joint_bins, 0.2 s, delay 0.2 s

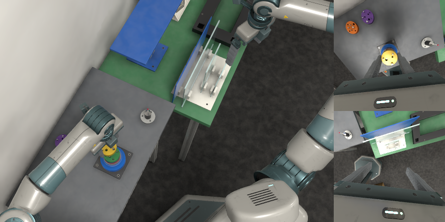R joints -11 128 27 109 -51 88 -149, 456 -416 301, 0 0 -100, 0 -100 0, 128. L joints 101 33 -86 113 -78 96 -91, 527 121 143, 1 0 -100, 14 -99 0, 57. Torso joints 653. Base. Camera 173 246 1373, 25 -28 -93, -65 -75 5

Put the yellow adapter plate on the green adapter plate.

128 128 128 128 128 128 128 255 127 128 128 128 128 128 128 91 128 128 128 128
